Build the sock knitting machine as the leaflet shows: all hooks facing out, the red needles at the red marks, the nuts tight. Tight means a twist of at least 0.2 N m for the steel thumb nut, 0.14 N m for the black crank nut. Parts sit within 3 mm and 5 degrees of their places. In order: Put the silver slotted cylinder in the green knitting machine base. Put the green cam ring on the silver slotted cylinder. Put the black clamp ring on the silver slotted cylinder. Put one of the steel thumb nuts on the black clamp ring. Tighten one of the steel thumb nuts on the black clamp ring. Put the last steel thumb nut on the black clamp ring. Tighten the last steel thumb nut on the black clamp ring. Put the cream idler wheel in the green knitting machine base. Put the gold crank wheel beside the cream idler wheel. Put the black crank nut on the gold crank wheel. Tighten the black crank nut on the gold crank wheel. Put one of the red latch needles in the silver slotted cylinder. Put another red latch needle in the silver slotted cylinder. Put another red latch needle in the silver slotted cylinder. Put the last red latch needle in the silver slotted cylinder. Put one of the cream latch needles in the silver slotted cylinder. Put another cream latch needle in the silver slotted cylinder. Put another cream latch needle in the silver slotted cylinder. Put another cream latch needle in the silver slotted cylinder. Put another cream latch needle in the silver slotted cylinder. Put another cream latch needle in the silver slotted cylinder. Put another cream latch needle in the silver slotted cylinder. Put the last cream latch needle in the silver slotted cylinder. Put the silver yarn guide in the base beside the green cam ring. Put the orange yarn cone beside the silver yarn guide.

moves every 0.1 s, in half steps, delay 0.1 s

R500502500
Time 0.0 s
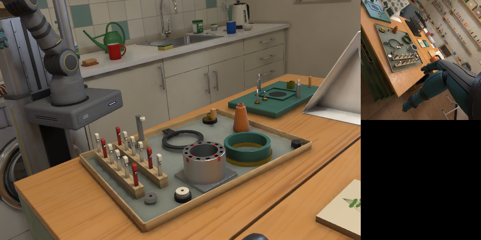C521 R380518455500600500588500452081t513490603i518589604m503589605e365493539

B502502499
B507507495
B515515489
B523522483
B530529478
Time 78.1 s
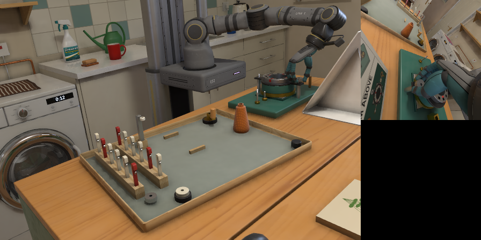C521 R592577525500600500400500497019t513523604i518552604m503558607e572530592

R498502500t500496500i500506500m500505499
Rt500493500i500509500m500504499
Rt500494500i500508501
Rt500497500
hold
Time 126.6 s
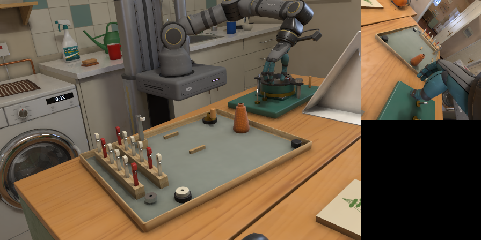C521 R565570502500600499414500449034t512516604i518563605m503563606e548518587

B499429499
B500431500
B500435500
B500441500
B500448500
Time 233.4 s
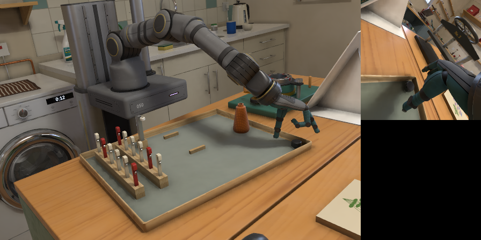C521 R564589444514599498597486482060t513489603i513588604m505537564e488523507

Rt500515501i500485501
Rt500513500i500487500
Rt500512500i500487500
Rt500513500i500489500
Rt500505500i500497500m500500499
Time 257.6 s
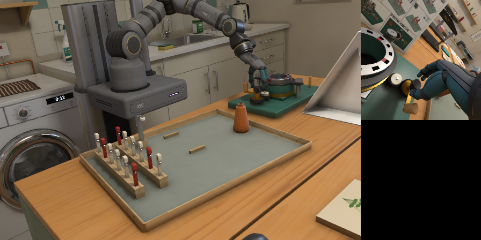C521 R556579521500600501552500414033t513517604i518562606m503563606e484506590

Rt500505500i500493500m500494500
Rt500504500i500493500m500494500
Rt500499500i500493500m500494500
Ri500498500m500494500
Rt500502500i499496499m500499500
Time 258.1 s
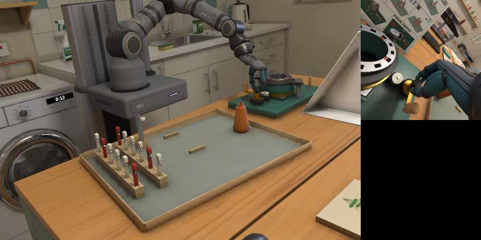C521 R556580521500600500553500415021t513520605i518554606m503554606e484505589

Rt500508499i499494498m500499499
Rt501514497i499490497m501497498
Rt501516496i499489497m501495498
Ri499489496
R498502500500506500500t501514496e503514512
R498502498502544500500
R498502498502588500500
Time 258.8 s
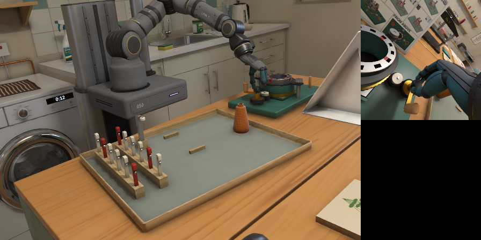C521 R556580521500600500552500415018t513522605i518553606m504553606e484505590

R500502498500624500500
R500502498498642500500
R498504500498648500500
R498504500498650500500e579570409
R498504500498650502500
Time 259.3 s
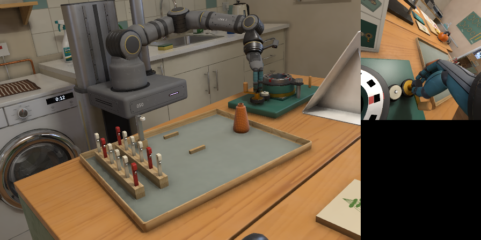C521 R556580521501600501473501404018t511523604i518553606m504554606e493525591

R498504502498642502500t503510498i500492498m500496498
R498502502500606502500t501503499i500497499m500498499
R498502502t500499500i499500500m501500500
Rt499498500i499501500m500501500
Rt499498500i499501500m500502500
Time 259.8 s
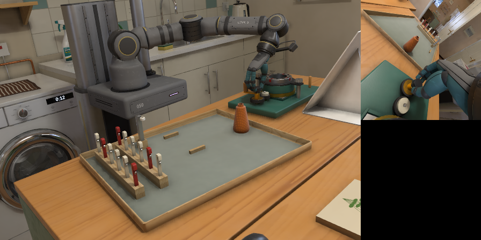C521 R556580521500600499415499448021t512522604i518556606m504555606e505532570

Rt499497500i500501499m500503500
Rt500494500i500506499m500507500
Rt501494500i500509499m500508500
Rt501496500i500507500m500505500
Ri500503500
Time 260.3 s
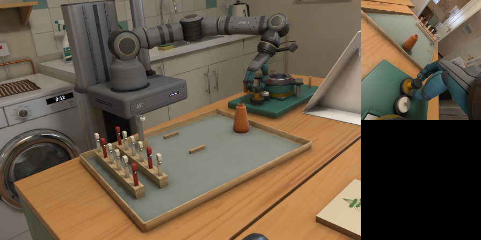C521 R556580521500600500414500449035t512516604i517563605m504563606e505532569

Rt501500500i500499500
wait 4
R498502498
hold
hold
hold
R500500498500456500500
R500498498500412500500e459490596
R498496500500374500500
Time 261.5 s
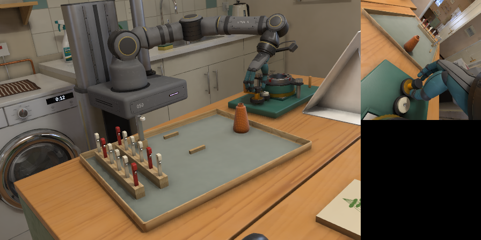C521 R556580521500600500419501442036t513515604i517564605m504563606e505531570

R496496500498358500500
R496494498498352500500e414450611
R496494498496350500500
R496494498496348500500
R496496498496356498500
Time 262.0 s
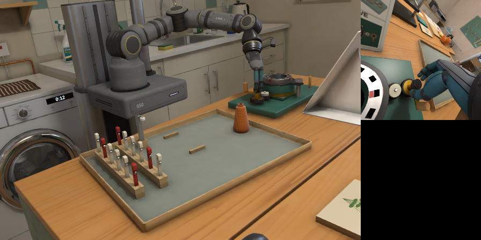C521 R556579521500600502499502400036t513515604i517564605m504563606e492524592

R494504498496394498500
R494510498t500503500i500498500m500496499
Rt500505500i500495500m500494499
R498508500498492500500
Rt500504500i500495500m500495500
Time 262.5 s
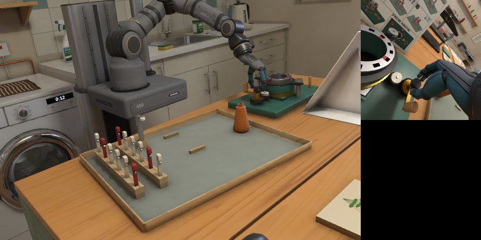C521 R555580521500600500553500415029t513518604i517561605m504559605e484505590

Rt500504500i500495500m500496500
Rm500496500
Rt500499500m500496500
Ri500501500m500496500
Rt500505499i500497499m500500499
Rt501510498i500493498m500498499
Rt501508499i500494499m500499499
Rt501508498m500497499
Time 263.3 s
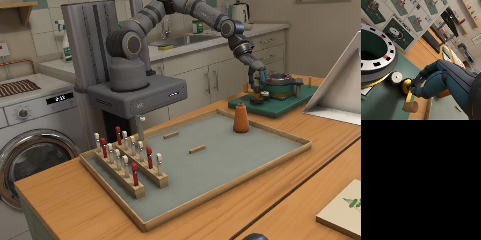C521 R555580521500600500553500415020t513522604i518556605m504554605e484505590

R500502498500506500500t501509498i500494499
R502502498502544500500t501510498i500493498m500496499
R502502498502588500500
R502502498500624500500i499493498e551638521
R500502498498642500500t502511497i499493498
R500504500496648500500t503513497i499492498
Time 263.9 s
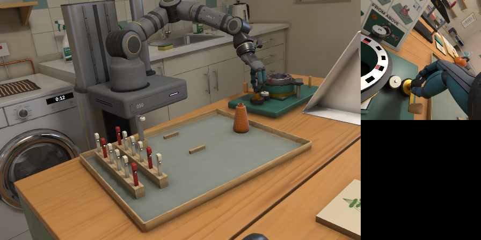C521 R555580521500600502522502402019t511522604i518555605m504553605e488517594

R500504500498650502500t504514497m500496499
R498504498498650502500
R498502498498644502500t503510497i500493498m500496498
R498502498498606502500t501503499i500497499m500499499
R498502498500562502500t500499500i499500500m500501500
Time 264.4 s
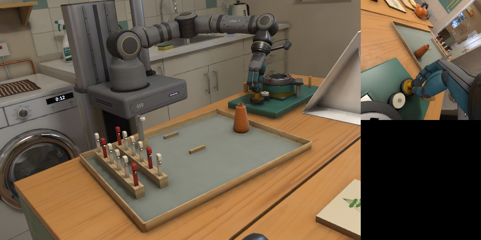C521 R556580521501600500431501428018t511524604i518555605m503554605e502530578

Rt500498500i500501500
R498502498502510500500t500498500i500502500m500502500
Rt500498500i500502500m500503500
Rt501495500i500506500m500507500
R500500498t501494500i500506500m500507500
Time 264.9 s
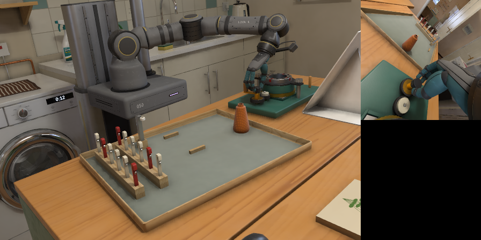C521 R555580521500600500414500450024t510520604i518557605m503556605e505531569

Rt502496500
hold
hold
hold
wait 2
R500500498500456500500e483502551
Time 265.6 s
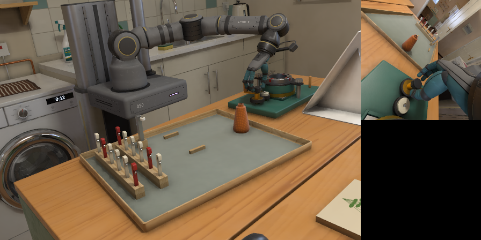C521 R555580521500600500414500450035t512515604i518563605m503563605e505531569

R500500498500410500500
R500498500500372500500
R498496500500356500500e423470629
R498494500498352500500
R498492500498350500500
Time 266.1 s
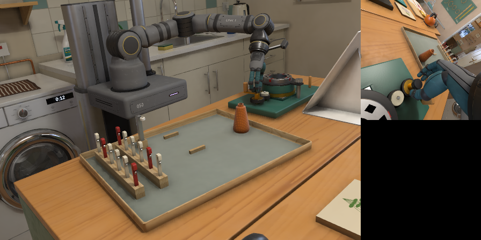C521 R556580521501600502461502408035t512515604i518563605m503563605e498529584

R496494500496350498500
R496498498496358498500
R494506498496394498500
R496512498t500503500i500497500m500497500e479434477
R498512500t500505500i500495500m500495500e491476490
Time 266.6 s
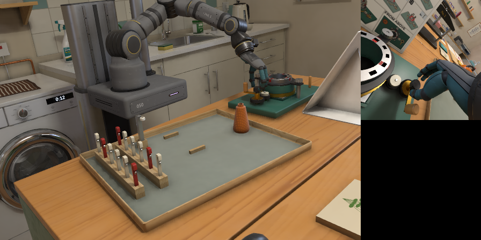C521 R555579521500600501548501412035t512515604i518563605m503563605e485509592

Rt500505500i500495500
Rt500504500i500495500m500495500
Rt500504500i500495500m500495500
Rt500501500i500495500m500495500
Rt500499500i500495500m500495500
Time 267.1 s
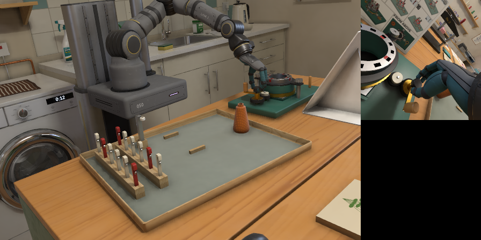C521 R555580521500600500553500415022t513521604i518556606m503555605e484506590

Ri500499500m500495500
Rt500503499i499497499m501500499
Rt501510498i499495498m501499499
R498502500500506500500t501514497i499492497m501498498
R498502500500544500500m500497499
R500502500500588500500i500491498m500496499
R500502500500624500500
